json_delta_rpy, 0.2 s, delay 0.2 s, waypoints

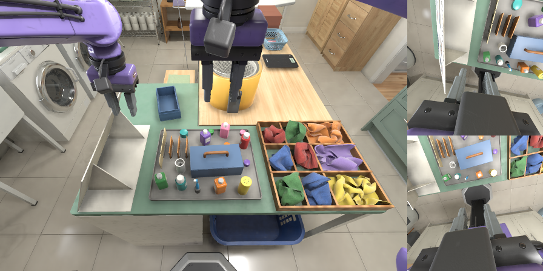R 388 -29 493, 0 1 -100, 0 -100 -1, 35. L 489 215 353, -7 7 -100, 0 -100 -7, 35. Base. Head 0 52. Camera 125 0 703, 62 0 -79, 0 -100 0

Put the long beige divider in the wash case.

{"right": {"position": {"x": -0.2, "y": -0.2, "z": -0.7}, "rotation": {"roll": 0.1, "pitch": 0.0, "yaw": -0.5}}, "left": {"position": {"x": -2.0, "y": -38.0, "z": -10.0}, "rotation": {"roll": -3.6, "pitch": -3.9, "yaw": 0.5}}, "base": {"forward": -0.1, "left": 0.0, "turn_left": 0.1}, "head": {"pan": 0.5, "tilt": -0.3}}
